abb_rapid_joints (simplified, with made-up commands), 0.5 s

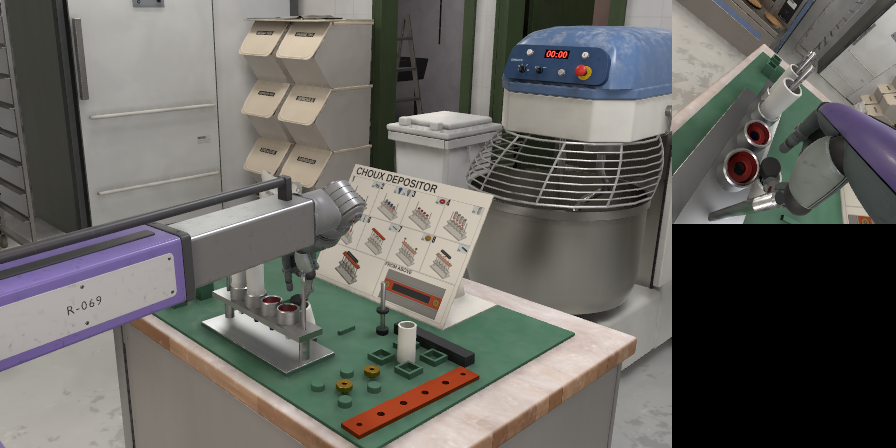R joints -5 91 223 39 -84 -81, 750 180 1032, 1 5 -100, 10 99 5, 17, tips 15 22 122, 15 72 123, 6 36 86, -9 32 78, -18 32 70. Torso joints 712. Base. Camera -36 -784 1550, 65 70 -30, 74 -68 0
MoveAbsJ [-4.6,91.3,223.2,39.3,-84.2,-81.5], v10, fine, tool0;
g_MoveTo 16.7;
Set_thumb [15.0,22.4,121.6];
Set_index [15.3,72.2,123.1];
Set_middle [6.0,36.0,86.4];
Set_ring [-8.6,31.7,78.1];
Set_little [-18.1,31.8,70.2];
Set_torso [711.7];
Set_base [0.0,0.0,0.0];

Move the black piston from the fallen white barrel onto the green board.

MoveAbsJ [-4.7,89.8,224.7,39.8,-83.4,-83.2], v40, fine, tool0;
g_MoveTo 17.0;
Set_thumb [15.1,22.2,121.6];
Set_index [15.2,72.1,123.1];
Set_middle [5.9,36.2,86.0];
Set_ring [-8.7,31.2,77.4];
Set_little [-17.5,32.1,70.7];
Set_base [0.0,-0.2,0.0];
